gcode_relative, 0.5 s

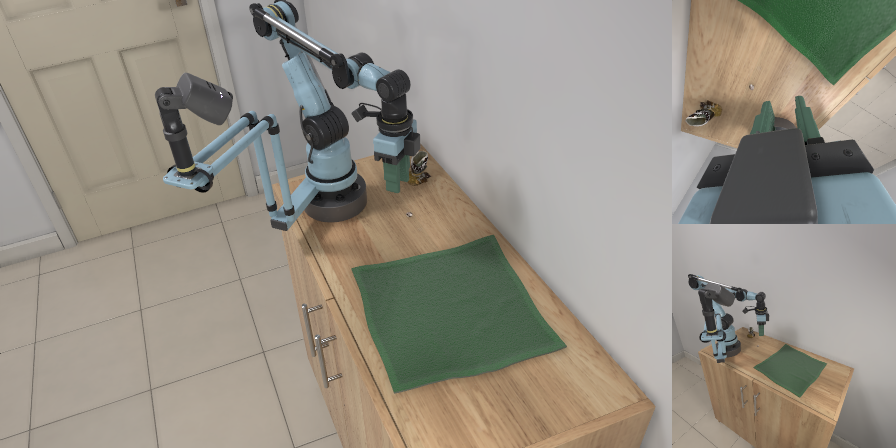R 204 -84 168, 0 0 -100, -8 -100 0, 32. Camera 606 -1028 910, -40 66 -63, 89 44 -10

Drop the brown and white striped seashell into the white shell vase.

G91 G1 X-10.9 Y69.8 Z-80.1 A0.1 B0.3 C-2.2 S31.7
